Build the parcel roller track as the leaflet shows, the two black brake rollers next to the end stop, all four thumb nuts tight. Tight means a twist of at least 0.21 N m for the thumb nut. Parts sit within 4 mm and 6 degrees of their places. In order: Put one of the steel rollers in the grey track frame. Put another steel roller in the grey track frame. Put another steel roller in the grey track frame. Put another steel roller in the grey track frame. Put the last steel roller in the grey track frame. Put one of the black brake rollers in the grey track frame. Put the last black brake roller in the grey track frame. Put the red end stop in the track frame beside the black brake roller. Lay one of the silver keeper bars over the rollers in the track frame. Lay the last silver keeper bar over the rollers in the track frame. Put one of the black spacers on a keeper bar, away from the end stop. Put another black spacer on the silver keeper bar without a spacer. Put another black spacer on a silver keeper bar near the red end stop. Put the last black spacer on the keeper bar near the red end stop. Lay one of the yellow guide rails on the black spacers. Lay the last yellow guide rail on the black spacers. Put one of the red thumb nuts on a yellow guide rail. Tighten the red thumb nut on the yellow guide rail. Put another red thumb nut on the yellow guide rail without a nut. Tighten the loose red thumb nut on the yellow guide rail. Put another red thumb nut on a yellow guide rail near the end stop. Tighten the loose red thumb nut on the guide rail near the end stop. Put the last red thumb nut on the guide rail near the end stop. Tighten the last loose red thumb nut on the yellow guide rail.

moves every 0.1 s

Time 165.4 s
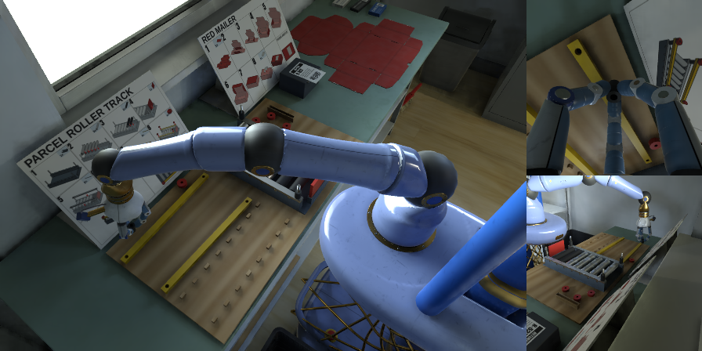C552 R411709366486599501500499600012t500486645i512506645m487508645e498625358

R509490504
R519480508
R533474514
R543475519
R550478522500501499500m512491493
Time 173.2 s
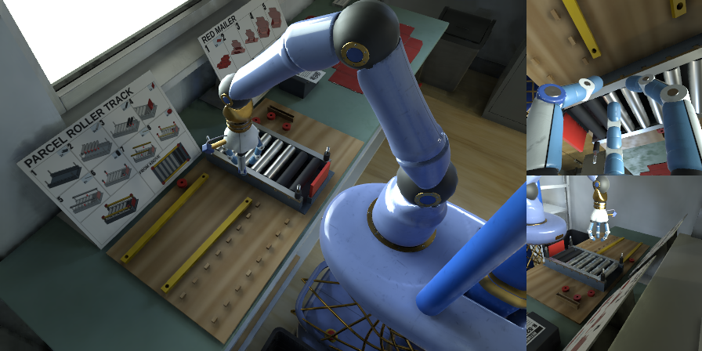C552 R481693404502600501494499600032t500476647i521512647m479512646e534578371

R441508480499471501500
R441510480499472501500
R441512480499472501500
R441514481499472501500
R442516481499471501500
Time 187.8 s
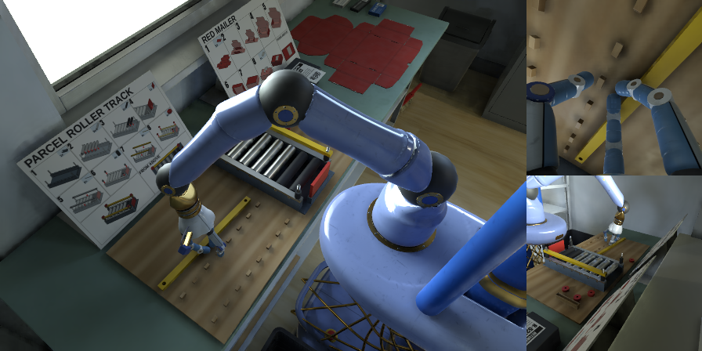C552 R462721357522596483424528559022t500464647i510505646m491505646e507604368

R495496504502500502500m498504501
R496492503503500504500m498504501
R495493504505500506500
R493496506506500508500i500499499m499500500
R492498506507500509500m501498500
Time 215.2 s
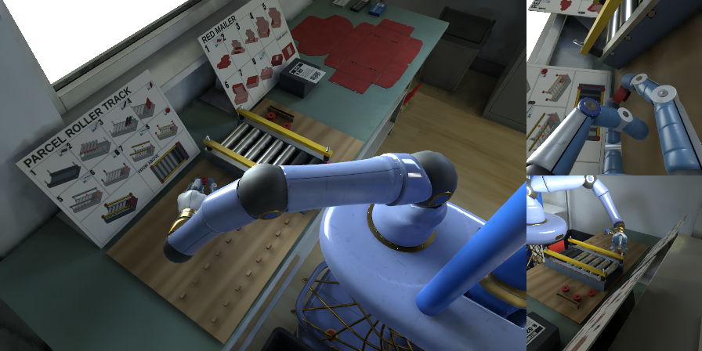C552 R455713404509524597499597476031t500529603i519507650m481509650e499633338

hold
R500501500
hold
hold
R500504500
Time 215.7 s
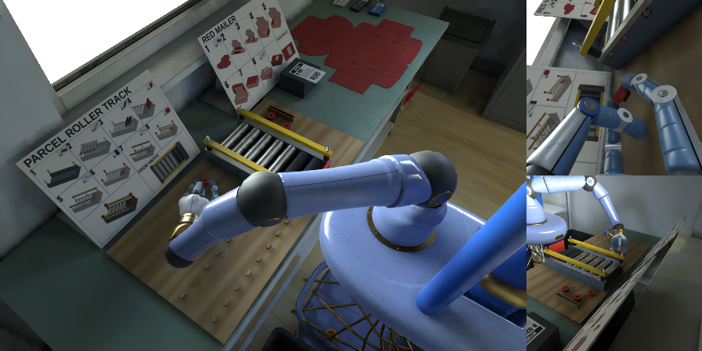C552 R455714404509522597498598478031t500529603i519507650m481509650e499635338

R500510500
R500513501
R501512501
R501507500
hold
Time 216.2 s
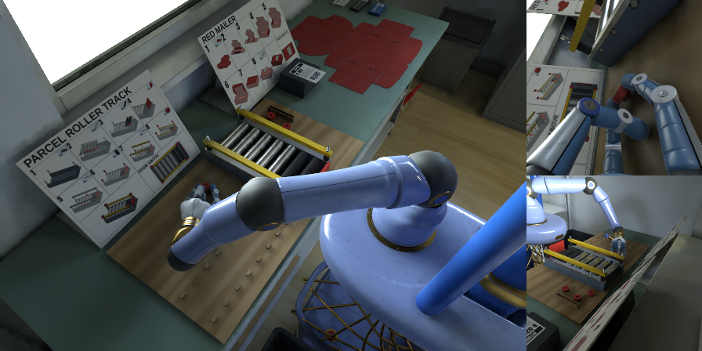C552 R455719404509522597498598478031t500529603i519507650m481509650e498640338

hold
Rt500499499
Rt500500498i508504501m492505501
Rt500500497i509505500m491505500
Rt500500499m492505499
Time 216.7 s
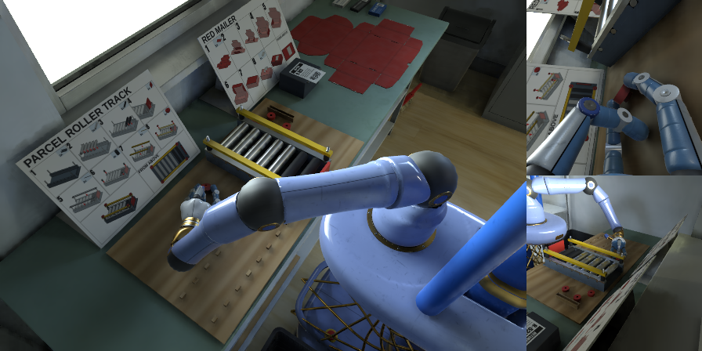C552 R455719404509522597498597478037t500528601i524510650m477511651e498640338

Rt500500501i507505499m493504499
Ri502504498m498503498
Ri500503498m500502498
Ri499502498m501501498
Rm501501497
Rm500502497
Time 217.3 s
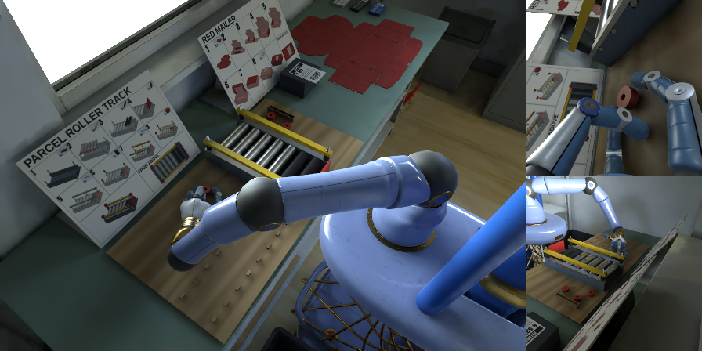C552 R455719404509522597498598478044t500528602i527515647m473515646e498640338

Ri500501499m500503497
Ri500502499m499504499
Rm498504502
Rm498504503
R500499499i501502500m501502503
R499493497i502502501m501501503
R499486494498500500500i501500501
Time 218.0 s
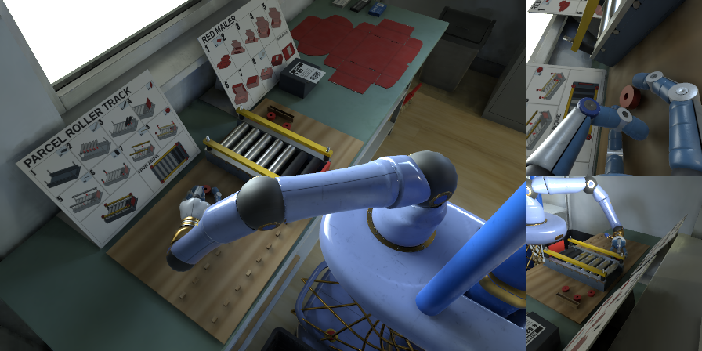C552 R455717403509523597498597478046t500528602i528517647m473517648e498639338

R500482494492500501500m500499500
R500482496485500501500i499499500m499499498
R500484499481501501500m499499498
R500486499480501502500
R500486499479500502500
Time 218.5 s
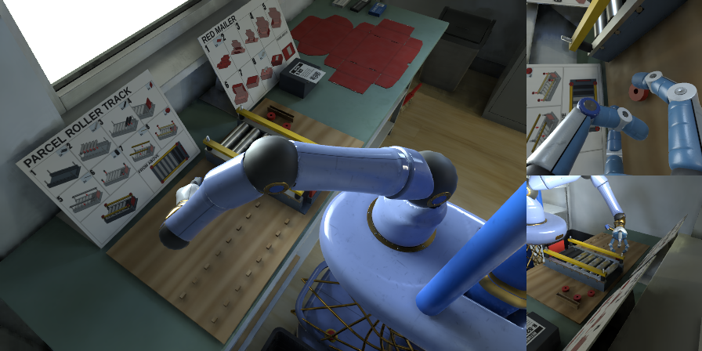C552 R454710401508550587495587451046t500528602i528516647m473516647e502618343

R500486499480500502500
R499488500483501501500
R500491500486501501500
R500495500491500501500
hold
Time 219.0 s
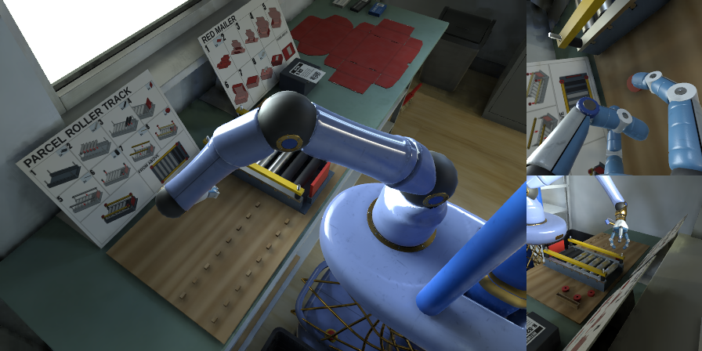C552 R454705400506569572494572431046t500528602i528516647m472516647e507604353

hold
hold
R501496502494500499500t500489519i492495500m508495500
R501494504486499499500t500454541i496498499m503498499
R502497507474498500500t500447539
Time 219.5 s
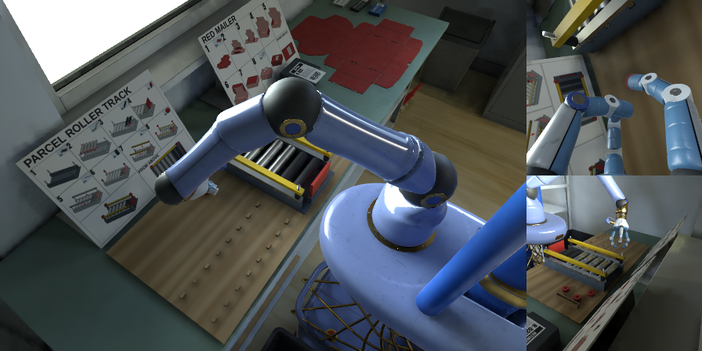C552 R454704400506578562495562422022t500503633i523514647m477513647e509601358

R502501509464497501500t500458524m499501500
R502506511460497502500t500481506i501500500
R501509511461497502500
R500513508469497502500t500499500
R500514506478498503500t500498501
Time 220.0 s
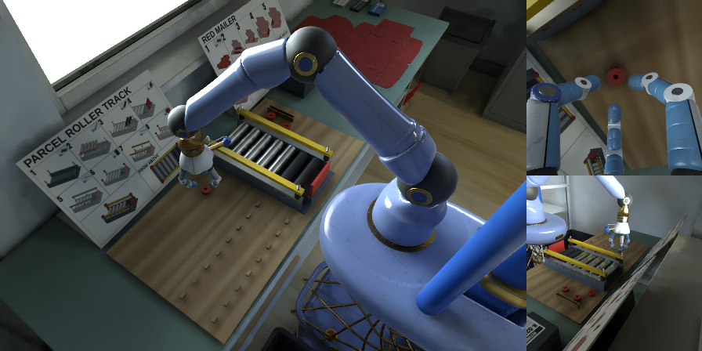C552 R454709404501600507499507400039t500473646i524514646m475514647e519598389

R500510503488499502500
hold
hold
hold
R501508500
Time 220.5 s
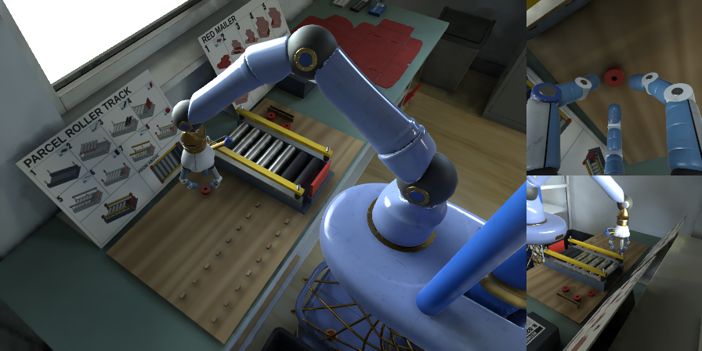C552 R454711404500600500499500400040t500472647i524514646m475514647e520600395

R501515500
R500519500
R500519501
R500515501
R501510500
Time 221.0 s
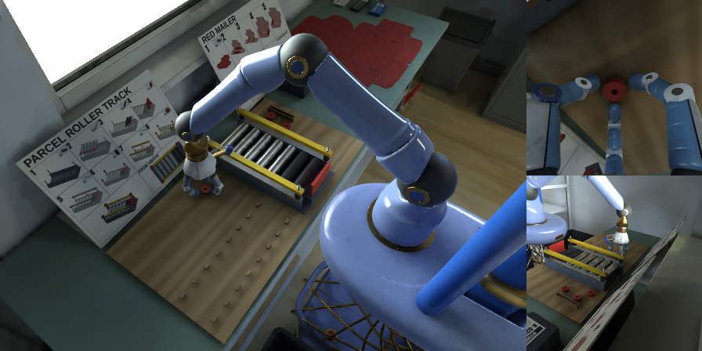C552 R454720404500600500499500400040t500472647i524514646m475514647e517605397

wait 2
R500500500
hold
Rt500503500i498499500m503498500
Rt500505500i496498500m505497500
Rt500505500
